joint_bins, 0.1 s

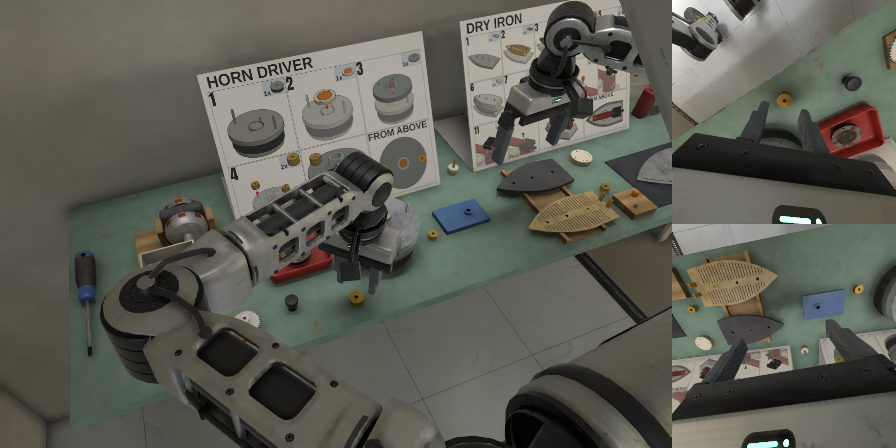R joints 91 48 -86 90 -89 95 -138, 490 -256 156, 0 0 -100, 0 100 0, 110. L joints 84 34 -93 104 83 -85 22, 419 108 66, 0 0 -100, 76 65 0, 42. Torso joints 378. Base. Camera 37 322 677, 61 -28 -74, -43 -90 -1

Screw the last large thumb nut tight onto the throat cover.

127 128 128 128 127 127 128 255 126 128 128 126 127 128 130 98 130 128 128 128
